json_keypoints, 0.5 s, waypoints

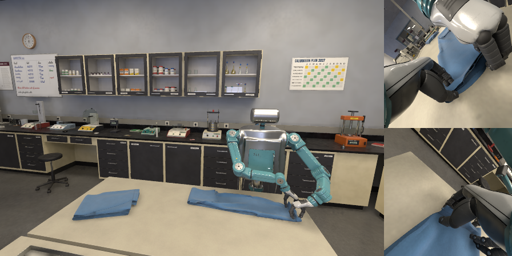R 336 172 16, -1 -11 -99, 6 99 -11, 18, tips 15 28 125, 21 62 126, 4 59 126. L 451 171 20, 1 -16 -99, -4 99 -16, 21, tips 15 -21 125, 21 -55 126, 4 -59 126. Base. Camera 1599 -292 778, -97 -19 -18, -19 98 1
{"right": {"points": [337.0, 184.6, 135.7, 335.3, 152.9, 18.5, 337.4, 190.3, 14.4], "thumb": [14.7, 28.1, 124.8], "index": [21.0, 62.4, 125.5], "middle": [4.4, 59.2, 126.2]}, "left": {"points": [449.4, 190.2, 138.0, 449.6, 190.7, 16.3, 451.4, 150.4, 23.0], "thumb": [15.0, -21.0, 124.9], "index": [21.3, -54.5, 125.8], "middle": [4.5, -59.4, 126.0]}, "base": [0.0, 0.0, 0.000]}

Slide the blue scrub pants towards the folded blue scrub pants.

{"right": {"points": [338.9, 181.5, 132.1, 336.2, 152.2, 15.3, 337.6, 171.9, 12.0], "thumb": [15.1, 36.4, 124.2], "index": [21.0, 52.1, 124.9], "middle": [4.3, 50.0, 125.1]}, "left": {"points": [447.9, 189.0, 130.6, 448.8, 171.6, 11.5, 449.8, 151.5, 16.2], "thumb": [15.2, -32.6, 124.2], "index": [21.4, -46.9, 124.8], "middle": [4.5, -48.8, 125.5]}, "base": [0.0, -0.1, 0.000]}
